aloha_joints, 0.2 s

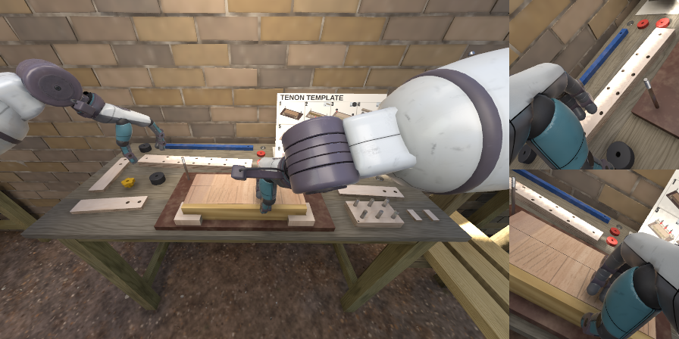R joints -30 144 72 138 58 -69 103, 572 37 93, 1 15 -99, 98 19 4, 27, tips 21 35 153, 30 82 154, 6 82 154. L joints 97 80 -47 111 85 -69 9, 693 444 132, 0 0 -100, -94 34 0, 76, tips 22 -10 153, 30 -106 155, 6 -107 154. Torso joints 281. Camera 264 13 424, 79 12 -60, 15 -99 0
[1.694, 1.404, -0.816, 1.942, 1.484, -1.201, 0.162, 0.64, 0.022, -0.010, 0.153, 0.030, -0.106, 0.155, 0.006, -0.107, 0.154, -0.530, 2.512, 1.259, 2.401, 1.016, -1.198, 1.796, 0.23, 0.021, 0.035, 0.153, 0.030, 0.082, 0.154, 0.006, 0.082, 0.154, 0.281]

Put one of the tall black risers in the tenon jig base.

[1.678, 1.410, -0.821, 1.944, 1.479, -1.181, 0.160, 0.63, 0.022, -0.011, 0.153, 0.030, -0.105, 0.155, 0.006, -0.106, 0.155, -0.506, 2.503, 1.269, 2.401, 1.051, -1.195, 1.780, 0.26, 0.021, 0.032, 0.153, 0.030, 0.083, 0.154, 0.006, 0.085, 0.154, 0.281]
